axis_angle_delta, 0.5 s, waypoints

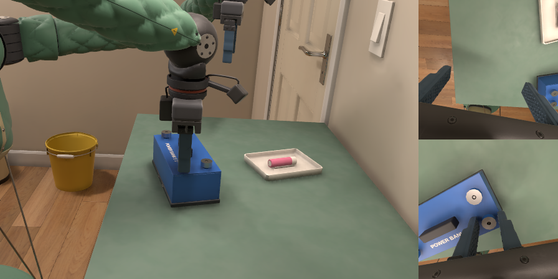R 709 -275 83, 0 0 -100, 16 -99 0, 29. L 751 95 208, 0 0 -100, 0 -100 0, 110. Camera 811 -984 416, -8 92 -38, 99 11 7

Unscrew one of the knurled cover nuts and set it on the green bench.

right position: 0.0 0.0 0.0; rotation: -0.01 0.01 -1.00 62.3
left position: 0.0 0.0 0.0; rotation: -0.33 -0.94 0.04 0.1
